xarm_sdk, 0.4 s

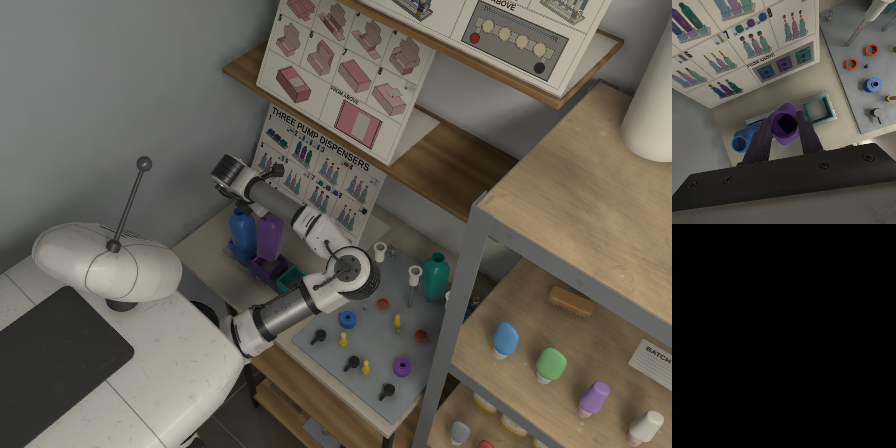R 629 190 246, 40 -3 -92, -14 -99 -3, 33. Base. Camera 5 -603 1423, 46 43 -78, 67 -74 -1
arm.set_servo_cartesian([629.3, 189.6, 245.8, -178.3, -23.5, -9.0])
arm.set_gripper_position(258)
base.move(0.0, 0.0, 0.0)

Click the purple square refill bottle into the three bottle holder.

arm.set_servo_cartesian([615.1, 204.6, 219.0, -179.9, -29.9, -26.1])
arm.set_gripper_position(0)
base.move(-0.1, 0.0, 0.0)
